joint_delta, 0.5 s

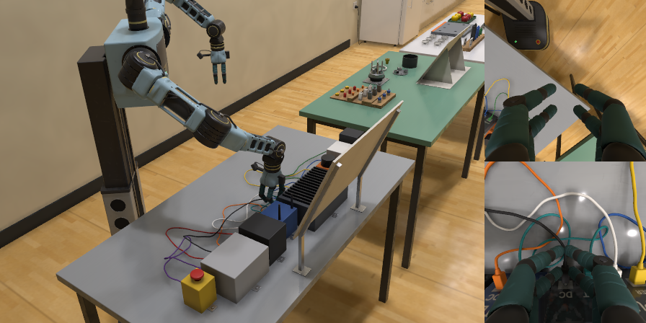R joints 53 26 -94 65 69 -59 -3, 463 -156 49, -4 3 -100, 67 74 -1, 0, tips 18 -9 131, 19 6 131, -19 11 130, -19 -11 130. L joints 12 124 -41 130 103 -50 -69, 299 420 319, 0 0 -100, -1 100 0, 25, tips 18 20 131, 19 -21 131, -19 -20 131, -19 21 131. Torso joints 902. Base. Camera 343 -1633 1051, 1 87 -49, 100 -5 -6

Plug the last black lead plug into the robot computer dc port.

R501498503486505501486500t501531478i500459463m500459467r500540468 L497498505499499497503499t500500500i500501500 B500500500
